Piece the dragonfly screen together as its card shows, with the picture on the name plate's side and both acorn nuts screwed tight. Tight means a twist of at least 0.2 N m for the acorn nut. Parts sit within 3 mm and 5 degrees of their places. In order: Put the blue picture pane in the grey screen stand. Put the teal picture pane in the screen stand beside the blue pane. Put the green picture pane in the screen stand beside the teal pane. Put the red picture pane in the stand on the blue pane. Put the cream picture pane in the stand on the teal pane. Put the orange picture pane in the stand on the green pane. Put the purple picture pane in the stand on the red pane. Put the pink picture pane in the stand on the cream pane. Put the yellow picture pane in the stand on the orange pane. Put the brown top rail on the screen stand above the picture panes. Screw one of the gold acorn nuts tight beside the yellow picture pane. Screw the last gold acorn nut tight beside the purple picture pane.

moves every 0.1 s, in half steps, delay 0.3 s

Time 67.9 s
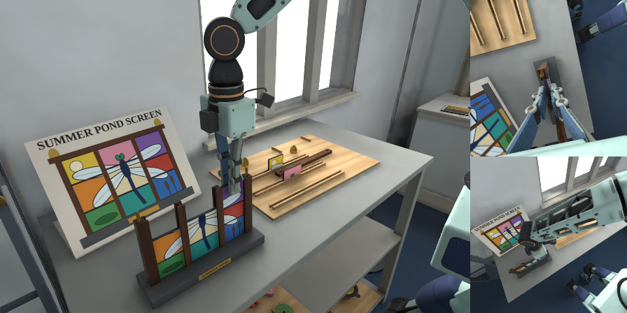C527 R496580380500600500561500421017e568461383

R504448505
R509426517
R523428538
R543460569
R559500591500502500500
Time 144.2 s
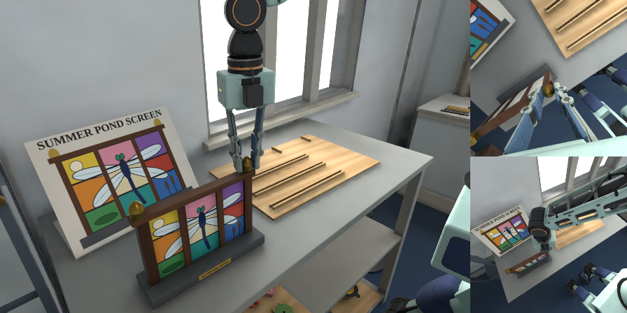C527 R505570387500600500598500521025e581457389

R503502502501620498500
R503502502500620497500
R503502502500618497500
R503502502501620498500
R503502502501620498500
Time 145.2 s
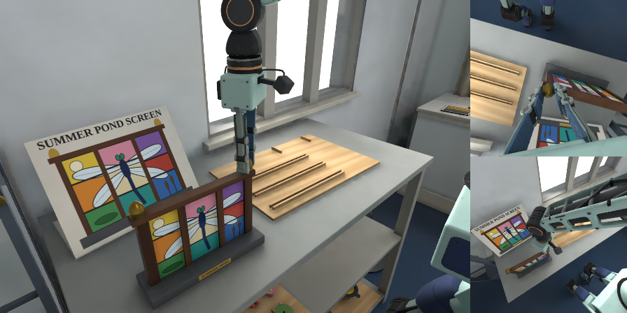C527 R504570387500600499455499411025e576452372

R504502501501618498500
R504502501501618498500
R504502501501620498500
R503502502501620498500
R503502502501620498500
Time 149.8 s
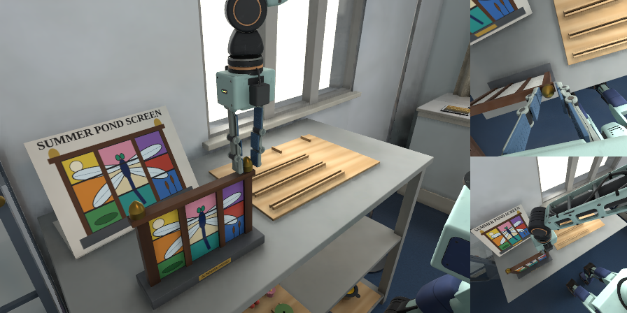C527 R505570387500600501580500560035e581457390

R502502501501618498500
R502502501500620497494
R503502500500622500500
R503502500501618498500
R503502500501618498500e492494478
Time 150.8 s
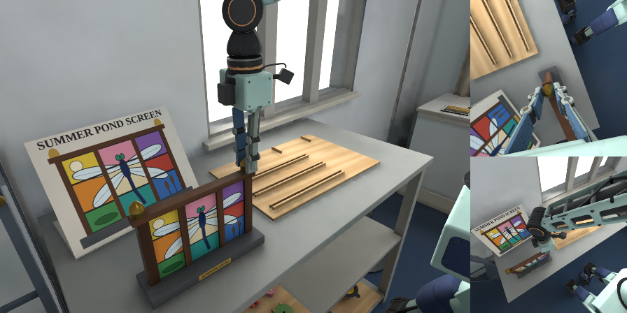C527 R505570387500600500541500409025e577453376

R503500500500620500500
R503500500500618500500
R503500500501620498500
R503500500501618498500
R503500500501618498500
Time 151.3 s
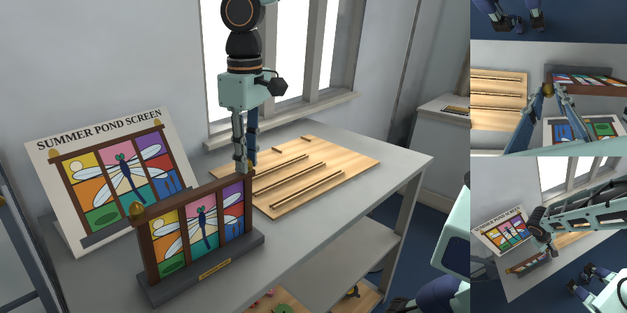C527 R505570387500600499436499423025e575451370

R503500500501618498500
R503500500501618498500
R503500500500618500500
R502500501500620500500
R502500501501620498500
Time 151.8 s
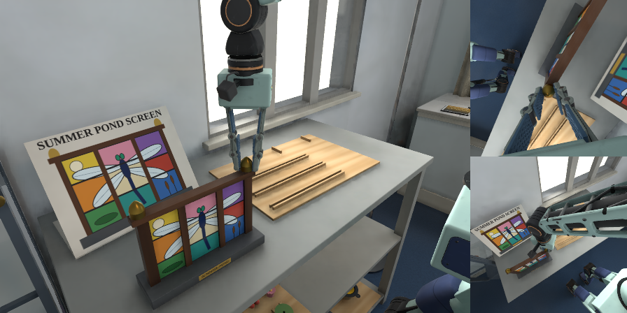C527 R505570387499600500403499525025e573451364

R502500501501616498500e494502485
R502500501501610498500
R502500501501572498500
hold
hold
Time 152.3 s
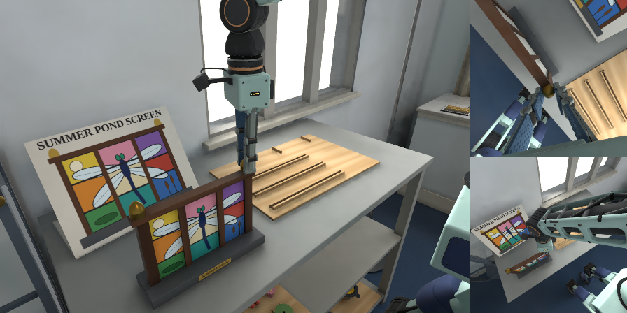C527 R505570387499600500479500598025e571451358

hold
R502500501500450500514
R502500501500400500510
R502500501500382500500
R500500500500382500500
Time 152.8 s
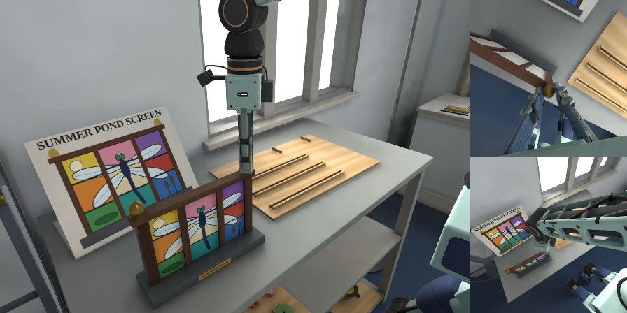C527 R505570387500600500510500599025e571451357

R498500499500380500500
R498500499500380500500
R500500500498382499500
R502500501498382499500
R500500500497382500500
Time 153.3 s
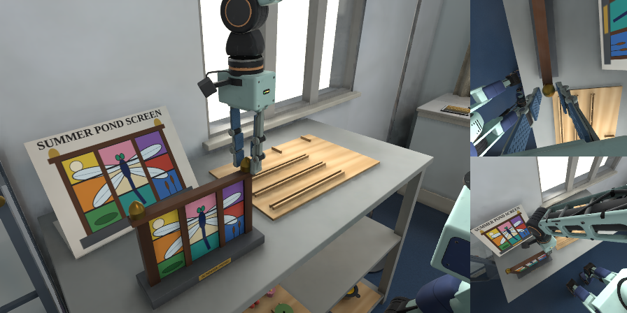C527 R505570387500600500419500559035e573451362

R501500498497380500500
R500500500500380500500
R500500500500380500500
R500502500500380500500
R500500500500380500500
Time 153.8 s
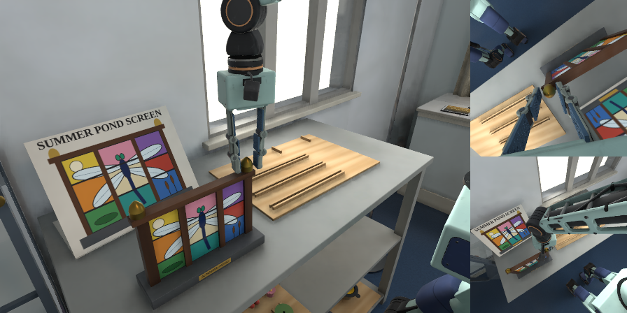C527 R505570387500600499411500454035e575451368

R500500500498382499500
R500500500498382499500
R499500502499380502500e510506533
R500500500499382502500
R500500500500384500500
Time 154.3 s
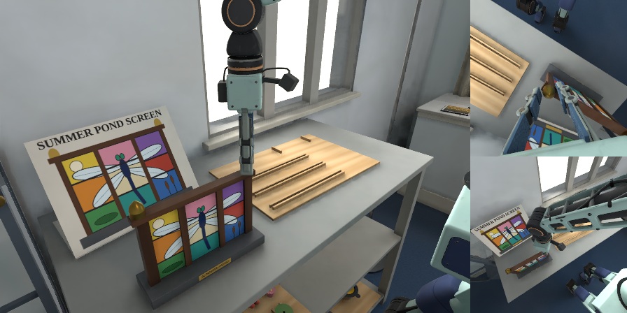C527 R505570387501600500503500400035e576452373

R498500499500380500500
R500500500500382500500
R500500500500380500500
R500502500498382499500
R500500500498388499500
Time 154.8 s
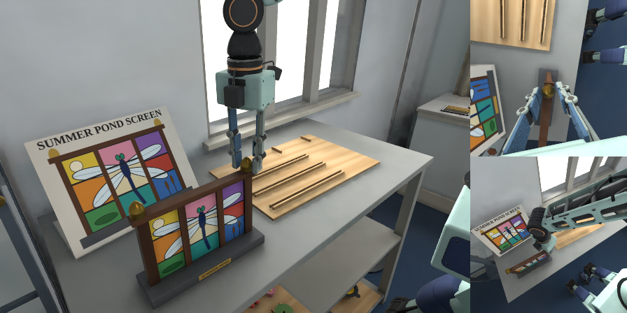C527 R505570387500600500591500459035e579454381

R500500500499418502500
R500500500499456502484
R500500500500492500500
R500500500500526500500
R503500500501568498500
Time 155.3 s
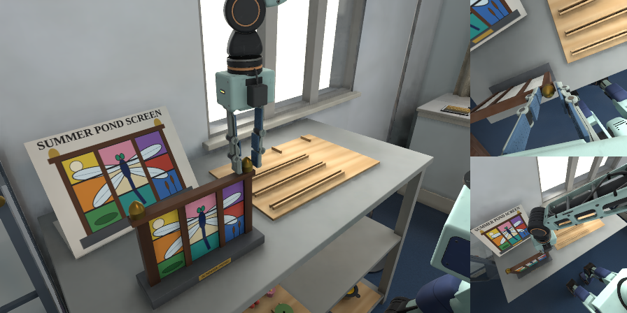C527 R505570387500600501583500555035e581457390

R503500500501602498500
R502500501501618498500
R502500501500620500500
R502500501501622498500
R503500500501620498500
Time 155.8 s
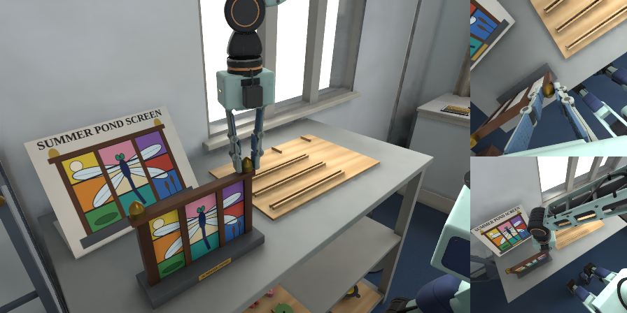C527 R505570387500600500598500520026e580456386

R503500500501618498500e493494477
R503500500501618498500
R503500500501620498500
R503500500500618500500
R503500500500616500500
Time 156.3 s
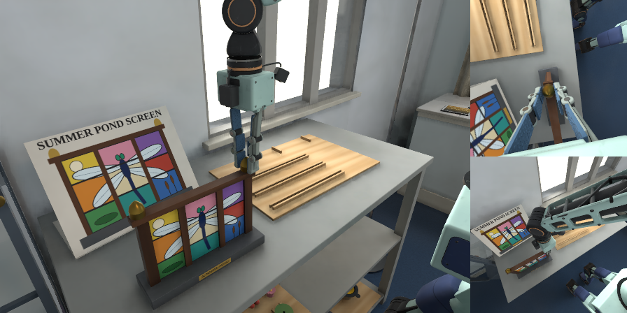C527 R505570387500600500560500420025e578453378

R503500500501618498500
R503500500501620498500
R503500500501622498500
R503500500500620500500
R502500501500620500500
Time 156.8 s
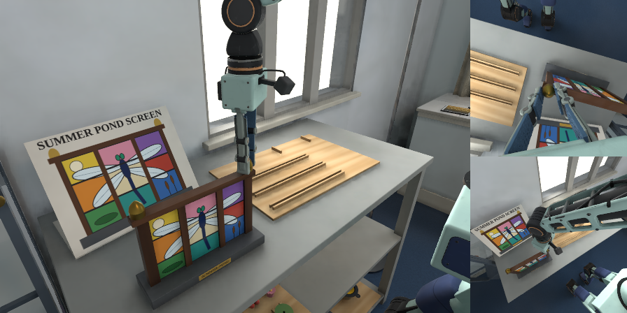C527 R505571387500600500455499411025e576452371

R502500501500618500500
R502500501501620498500
R502500501501618498500
R502500501501620498500
R502500501500618500500
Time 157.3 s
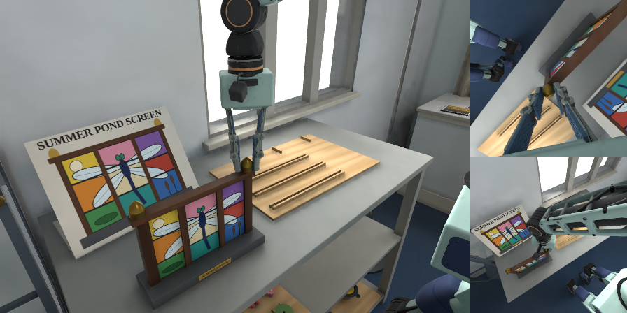C527 R505571387499600499400499502025e574451365

R502500501500620500500e497500485
R502500501501618498500
R502500501501610498500
R502500501503568500500
R502500501503526500500
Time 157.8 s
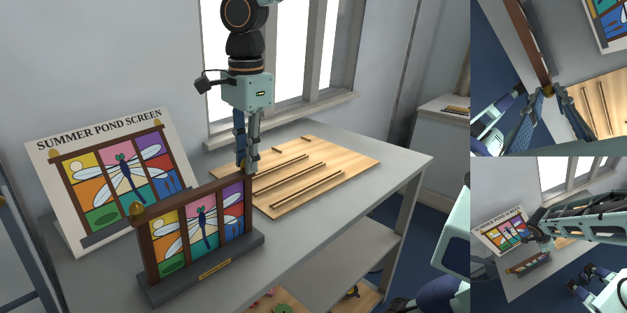C527 R505571387499600500459500591025e572451359

hold
hold
R502500501500450500515
R502500501500400500509
R502500501500382500500
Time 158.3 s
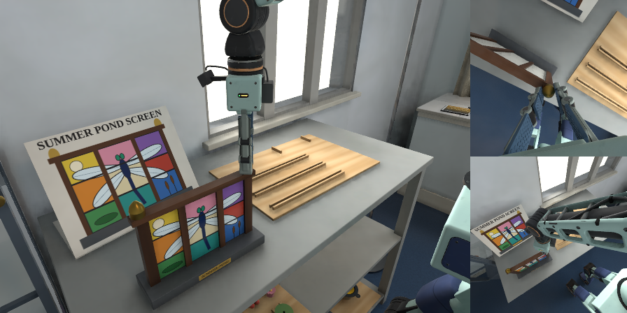C527 R505571387499600500511500599025e571451357

R498500499500378500500
R498500499500380500500
R500500500500382500500
R500500500498380499500
R500500500498382499500
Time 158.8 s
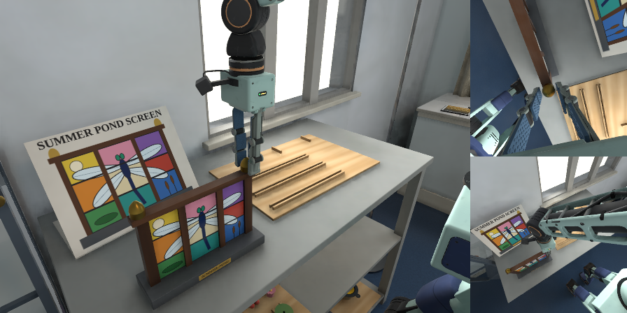C527 R505571387499600500435499576035e572451361

R500500500500382500500
R500500500500380500500
R500500500498384499500
R500500500498384499500
R500500500500382500500
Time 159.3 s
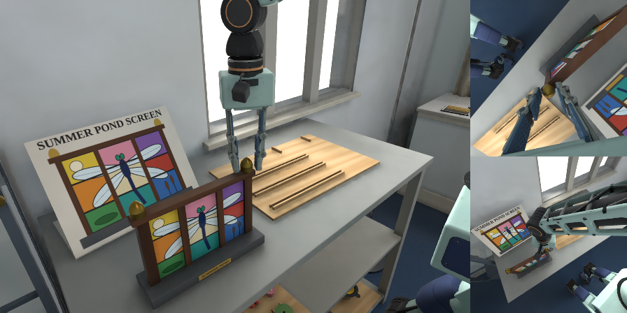C527 R505571387500600500403500474035e574451366

R500500500499380502500
R500500500497382500500e510506530
R500500500500384500500
R500500500500380500500
R501500498500380500500
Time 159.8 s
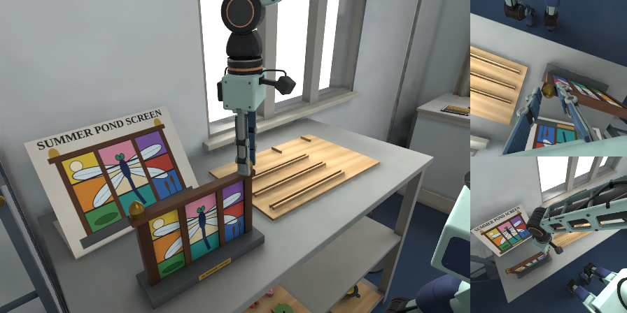C527 R505571387500600500481500402035e576452372

R500500500500380500500
R500500500500382500500
R500500500498380499500
R500500500498384499500e511514539
R500500500499382502500
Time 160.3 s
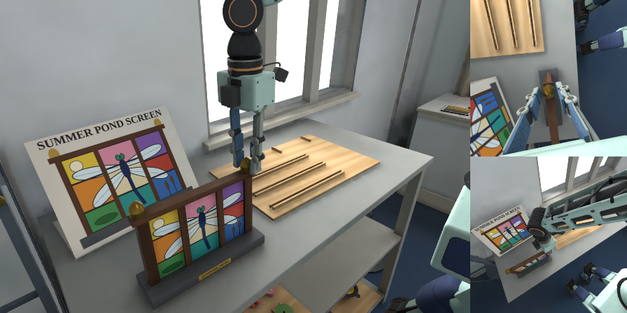C527 R505571387500600500580500440035e578454379

R499502502499388502500
R500502500500418500500
R500500500500454500485
R501500498500492500500
R500500500500526500500
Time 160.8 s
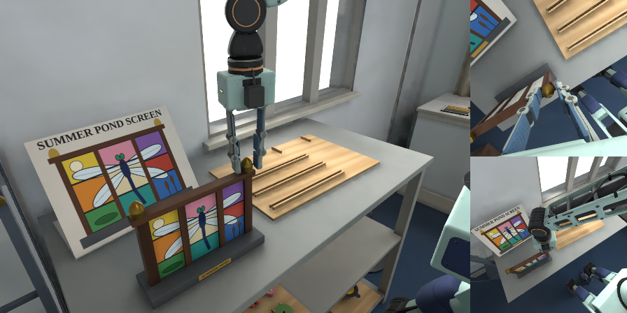C527 R505571387500600500590500544035e581457389

R502500501500568500500
R502500501500602500500
R502500501501618498500
R502500501501620498500
R502500501501622498500
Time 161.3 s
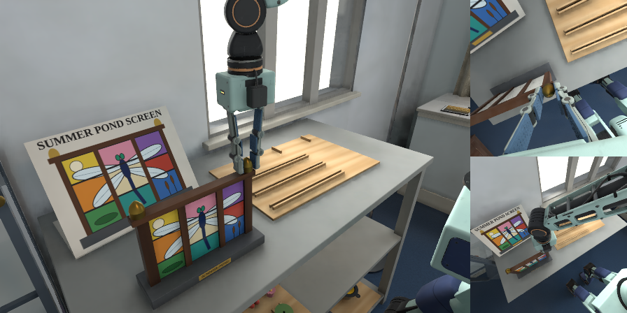C527 R505571387500600500592500540026e581457388

R503500502501618498500
R503500502501618498500
R503500502501620498500
R504500501500620497500
R504500501500618497500
